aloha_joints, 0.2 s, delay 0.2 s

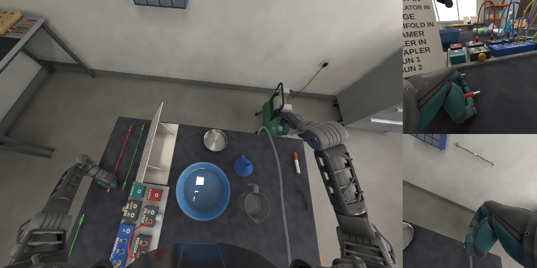R joints -7 45 6 127 34 -78 39, 469 -347 290, 4 16 -99, 97 -24 0, 12, tips 17 28 107, 17 66 107, 7 44 74, -10 41 66. L joints 3 46 -13 48 -104 100 64, 207 536 -4, -49 6 -87, 12 99 0, 1, tips 18 -34 105, 19 -57 106, 7 -43 71, -10 -40 64. Torso joints 467. Base. Head 0 69. Camera 216 0 855, 36 0 -93, 0 -100 0
[0.054, 0.808, -0.232, 0.836, -1.817, 1.742, 1.112, 0.01, 0.018, -0.034, 0.105, 0.019, -0.057, 0.106, 0.007, -0.043, 0.071, -0.010, -0.040, 0.064, -0.119, 0.780, 0.102, 2.224, 0.600, -1.364, 0.687, 0.13, 0.017, 0.028, 0.107, 0.017, 0.066, 0.107, 0.007, 0.044, 0.074, -0.010, 0.041, 0.066, 0.467, 0.000, 0.000, 0.000, 0.000, 1.200]

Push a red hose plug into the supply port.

[0.053, 0.811, -0.231, 0.840, -1.813, 1.746, 1.115, 0.00, 0.020, -0.051, 0.097, 0.022, -0.041, 0.097, 0.007, -0.043, 0.067, -0.010, -0.040, 0.060, -0.120, 0.781, 0.103, 2.224, 0.600, -1.364, 0.687, 0.12, 0.017, 0.028, 0.107, 0.017, 0.066, 0.107, 0.007, 0.044, 0.074, -0.010, 0.041, 0.065, 0.467, 0.000, 0.000, 0.000, 0.000, 1.200]
